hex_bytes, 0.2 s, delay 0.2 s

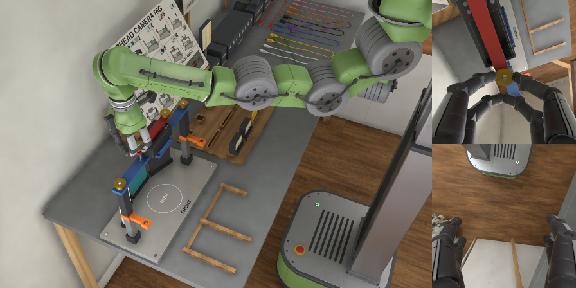R 624 1063 1325, 0 100 0, -96 0 26, 126, tips 18 -74 147, 18 74 147, -18 74 147, -18 -74 147. L -207 809 734, 0 100 0, 69 0 -73, 21, tips 18 19 146, 18 -19 146, -18 -6 141, -18 5 141. Base. Camera 1133, 0 73 68, 100 0 0

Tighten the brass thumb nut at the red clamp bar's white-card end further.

8008008008008008000008008008008008008008008008008008008008047C88017FD803ADBF27800800800800800800800800800800800800800800800
